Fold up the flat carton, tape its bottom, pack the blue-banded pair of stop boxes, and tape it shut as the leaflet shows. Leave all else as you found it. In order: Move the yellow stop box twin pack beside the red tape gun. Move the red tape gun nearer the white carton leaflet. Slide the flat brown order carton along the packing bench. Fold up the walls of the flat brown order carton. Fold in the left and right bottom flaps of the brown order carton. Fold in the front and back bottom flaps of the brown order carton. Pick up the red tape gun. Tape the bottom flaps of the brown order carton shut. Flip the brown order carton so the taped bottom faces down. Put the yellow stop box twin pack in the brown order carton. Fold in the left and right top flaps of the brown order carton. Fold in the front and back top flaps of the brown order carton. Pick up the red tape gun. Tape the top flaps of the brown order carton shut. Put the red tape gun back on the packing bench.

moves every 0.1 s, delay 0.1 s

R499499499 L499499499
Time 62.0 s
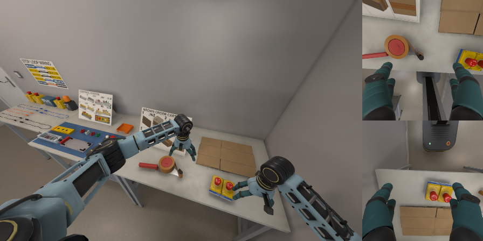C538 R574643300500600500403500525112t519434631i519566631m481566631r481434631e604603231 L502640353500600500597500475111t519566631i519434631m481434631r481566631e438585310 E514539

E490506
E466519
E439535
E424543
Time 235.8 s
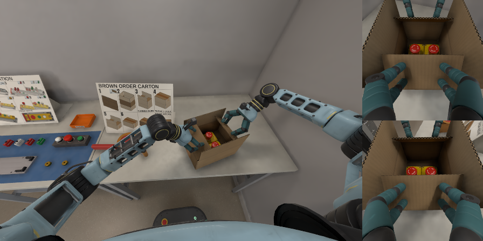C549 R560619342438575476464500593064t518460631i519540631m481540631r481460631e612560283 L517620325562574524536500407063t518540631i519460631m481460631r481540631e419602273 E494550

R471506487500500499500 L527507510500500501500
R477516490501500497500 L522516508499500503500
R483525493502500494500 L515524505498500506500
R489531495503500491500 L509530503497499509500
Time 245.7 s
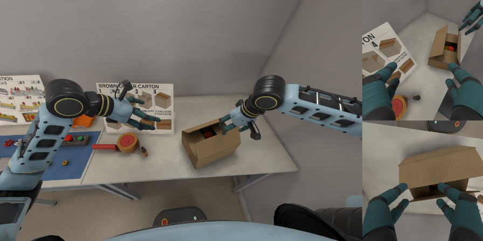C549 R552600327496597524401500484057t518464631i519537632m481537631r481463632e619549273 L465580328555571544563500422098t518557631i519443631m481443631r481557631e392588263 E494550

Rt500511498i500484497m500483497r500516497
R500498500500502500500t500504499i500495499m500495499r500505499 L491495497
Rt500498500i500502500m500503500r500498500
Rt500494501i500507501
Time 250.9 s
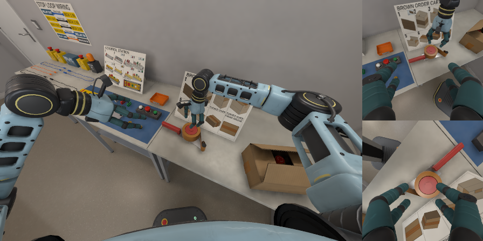C549 R513615350487599497472499596052t518466631i519534631m481534631r481466631e583557306 L456576326554570547565500424098t518557631i519443631m481443631r481557631e385584256 E494550

R476510511500524507500e486505504
R476510511500524507500
R477510511501525507500
R477510511501525507500
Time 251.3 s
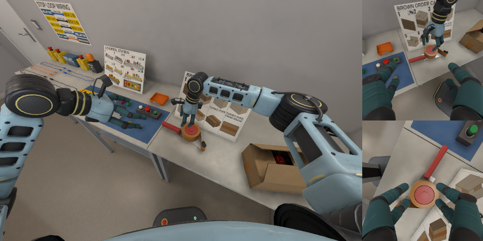C549 R504619354480598501498499600052t518466631i519534631m481534631r481466631e578559308 L456576326554570547565500424098t518557631i519443631m481443631r481557631e385584256 E494550

R477510511502525507500
R476510511502524507500
R476510511502524507500
R476510511502524507500
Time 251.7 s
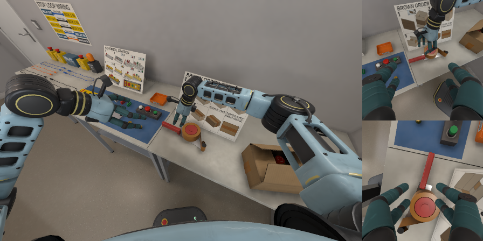C549 R497622358474596508526499597052t518466631i519534631m481534631r481466631e574562308 L456576326554570547565500424098t518557631i519443631m481443631r481557631e385584256 E494550

R477510510502523507500
R484506507502517505500
R491503504
hold
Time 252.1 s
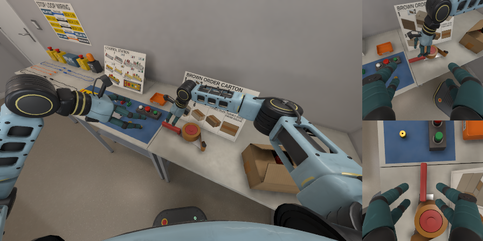C549 R490625361471594516547500588052t518466631i519534631m481534631r481466631e569565309 L456576326554570547565500424098t518557631i519443631m481443631r481557631e386584256 E494550

hold
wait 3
R502499499
hold
hold
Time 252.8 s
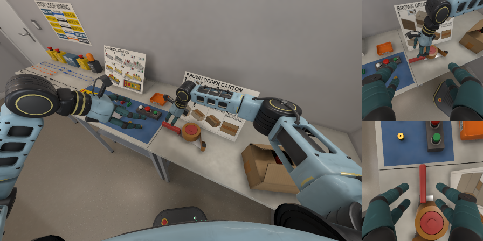C549 R489625362470594517549500587052t518466631i519534631m481534631r481466631e568565309 L456576326554570547565500424098t518557631i519443631m481443631r481557631e386584256 E494550

hold
R502522500
R502543501e491517497
R502556500e488523495
R502554500e487523495
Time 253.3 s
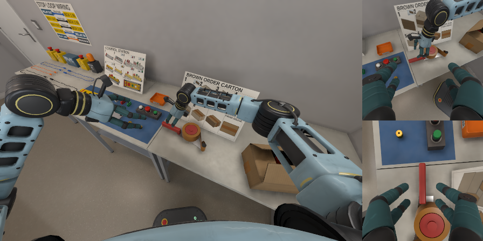C549 R490630362470594517549500587052t518466631i519534631m481534631r481466631e568567309 L456576326554570547565500424098t518557631i519443631m481443631r481557631e386584256 E494550

R502545499e489520495
R501535498
R501521498
hold
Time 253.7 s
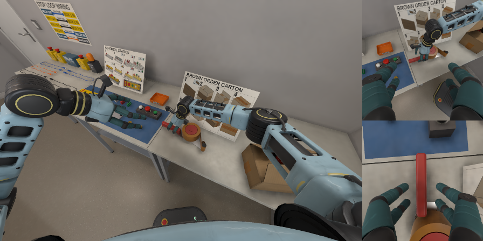C549 R490646362470594516549500587052t518466631i519534631m481534631r481466631e564573307 L456576326554570547565500424098t518557631i519443631m481443631r481557631e386584256 E494550

hold
Rt500505500i500495500m500495500r500505500
R501500499
Rt500505500i500495500
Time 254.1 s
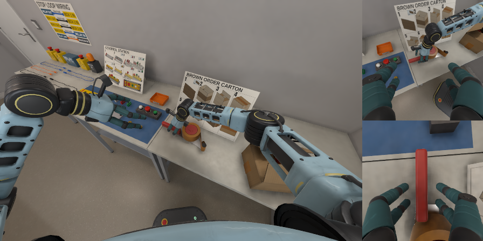C549 R490649362470594517549500587051t518467631i519533631m481534631r481467631e563575307 L456576326554570547565500424098t518557631i519443631m481443631r481557631e386584256 E494550

Rt500505500i500495500m500495500r500505500
Rt500505500i500495500m500496500r500505500
Rt500505500i500495500m500496500
Rt500505500i500495500m500496500r500505500
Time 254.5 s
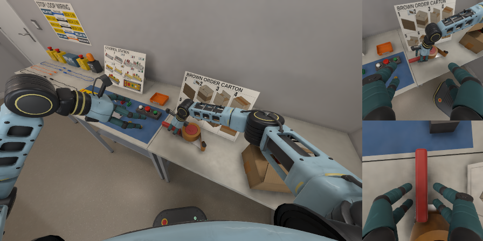C549 R490649362470594517549500587037t518474631i519527631m481528631r481473631e563575307 L456576326554570547565500424098t518557631i519443631m481443631r481557631e386584256 E494550

Rt500505500i500495500m500496500r500505500
Rt500505500i500495500m500496500
Rt500505500i500495500m500496500r500505500
Rt500505500i500495500m500496500r500504500
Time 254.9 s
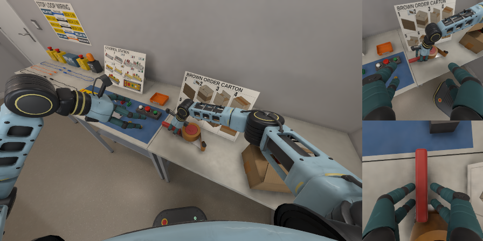C549 R490649362470594517549500587026t518479631i519522631m481524631r481478631e563575307 L456576326554570547565500424098t518557631i519443631m481443631r481557631e386584256 E494550

Rt500499500i500495500m500496500r500504500
Rt500498500i500495500m500496500r500504500
Ri500499500m500496501r500504501
Rm500496501r500499500
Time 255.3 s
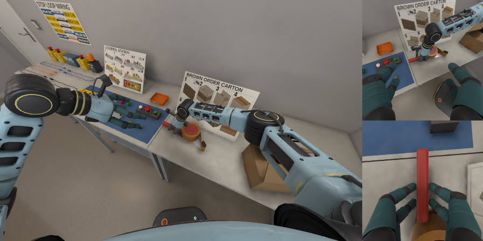C549 R490649362470594517549500587021t518481631i519518632m481519631r481481631e563575307 L456576326554570547565500424098t518557631i519443631m481443631r481557631e386584256 E494550

Rm500496501
Rt500506498i500490496m500492497r500511496
Rt500519492i500471486m500473486r500530486
Rt500529484i500458471m500460471r500544471
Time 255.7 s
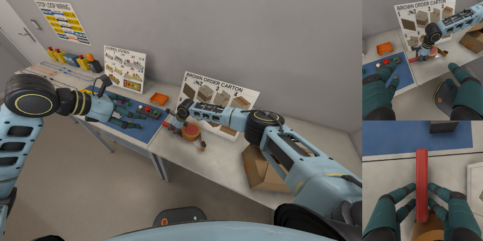C549 R490649362470594517549500587017t518483630i519516631m481515631r481483631e563575307 L456576326554570547565500424098t518557631i519443631m481443631r481557631e386584256 E494550

Rt500531482i500455465m500456466r500547465
R501497499500499501500t500529483m500457466r500546465
R501490499
R501480499
R501465499
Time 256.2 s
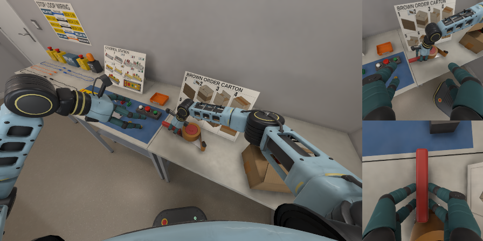C549 R490648362470594517549500587015t518484629i519515631m481515631r481484631e564575307 L456576326554570547565500424098t518557631i519443631m481443631r481557631e386584256 E494550

R501452499
R501443499
R501437498e508472506
R501437498e504470507
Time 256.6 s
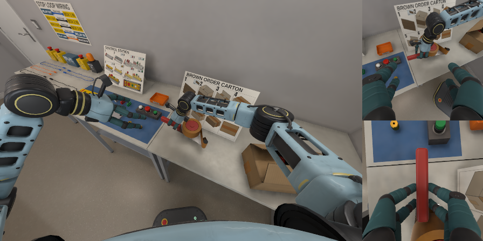C549 R490634362469593517548500588015t518484629i519515631m481515631r481484631e569568308 L456576326554570547565500424098t518557631i519443631m481443631r481557631e385584256 E494550

R501439499e503472505
R501441499e500473505
R501442499e499473504
R501442498
